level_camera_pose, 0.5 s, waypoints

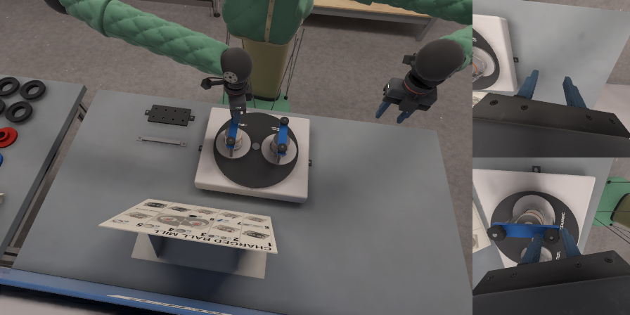R 2 721 521, 1 100 0, -13 0 99, 39. L 446 641 457, 0 100 0, 96 0 -29, 50. Base. Camera 903, 0 89 45, 100 0 0
R501680380501600500487500599039 L612660364500600500596500471050 B500500500

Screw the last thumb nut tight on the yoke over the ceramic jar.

R501680380500600500406500535039
